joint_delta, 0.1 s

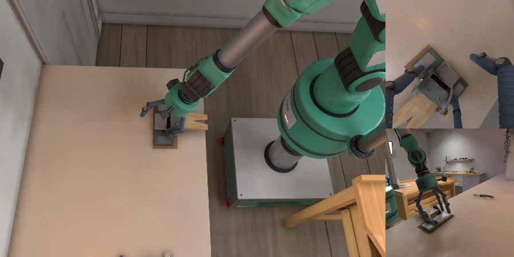R joints -10 15 19 118 -43 7 142, 688 95 43, 41 0 -91, 91 -1 41, 128. Torso joints 155. Camera 694 628 1156, -10 -41 -91, -99 3 10

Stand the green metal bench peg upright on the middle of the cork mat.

R498502433550572513428500
